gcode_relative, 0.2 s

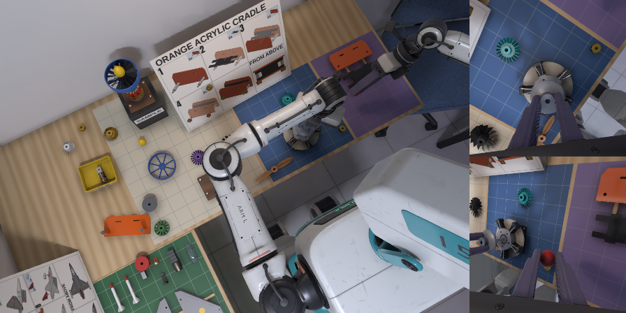R 418 -273 126, -1 50 -87, 1 -87 -50, 25. L 391 -78 121, 0 0 -100, -76 -65 0, 25. Base. Camera 228 259 1124, 17 -9 -98, -45 -89 0

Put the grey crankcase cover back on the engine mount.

T1 G91 G1 X0.0 Y0.0 Z0.0 A0.0 B0.0 C0.0 S0.0
T2 G91 G1 X-0.1 Y0.0 Z-3.5 A0.0 B0.0 C0.0 S0.0
